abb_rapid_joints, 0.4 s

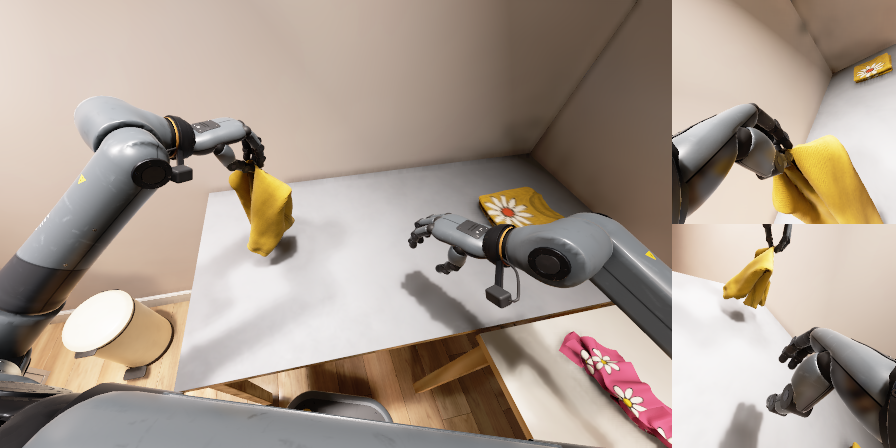R joints -6 65 -1 131 -108 52 173, 422 -152 965, 15 14 -98, 73 66 20, 52, tips 17 12 123, 27 81 125, 6 81 124, -16 82 121. L joints 6 57 4 136 62 -64 11, 527 224 1077, 29 -19 -94, -79 50 -34, 0, tips 17 -42 121, 24 -58 124, 6 -59 124, -13 -55 121. Torso joints 658. Base. Camera 126 8 1407, 62 7 -78, 11 -99 0
T_ROB_R: MoveAbsJ [-5.9,65.1,-1.4,131.1,-107.9,52.3,172.5], vmax, fine, tool0;
T_ROB_R: g_MoveTo 51.8;
T_ROB_R: Set_thumb [17.1,12.5,123.4];
T_ROB_R: Set_index [26.6,80.8,124.7];
T_ROB_R: Set_middle [5.6,80.8,124.3];
T_ROB_R: Set_ring [-15.7,81.8,121.1];
T_ROB_L: MoveAbsJ [5.9,57.0,4.3,136.4,62.2,-63.9,11.2], vmax, fine, tool0;
T_ROB_L: g_MoveTo 0.1;
T_ROB_L: Set_thumb [16.6,-41.6,121.1];
T_ROB_L: Set_index [24.5,-57.7,123.6];
T_ROB_L: Set_middle [5.6,-58.8,124.1];
T_ROB_L: Set_ring [-13.3,-54.7,120.6];
Set_torso [658.1];
Set_base [0.0,0.0,0.0];

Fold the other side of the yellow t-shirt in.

T_ROB_R: MoveAbsJ [-6.0,65.1,-1.3,131.2,-107.9,52.3,172.5], vmax, fine, tool0;
T_ROB_R: g_MoveTo 52.1;
T_ROB_R: Set_thumb [17.2,12.2,123.4];
T_ROB_R: Set_index [26.7,80.9,124.7];
T_ROB_R: Set_middle [5.6,80.5,124.8];
T_ROB_R: Set_ring [-15.9,81.5,121.1];
T_ROB_L: g_MoveTo 0.0;
T_ROB_L: Set_thumb [18.2,-49.2,118.3];
T_ROB_L: Set_index [23.5,-52.0,121.6];
T_ROB_L: Set_middle [5.6,-56.1,122.8];
T_ROB_L: Set_ring [-13.5,-55.0,121.4];
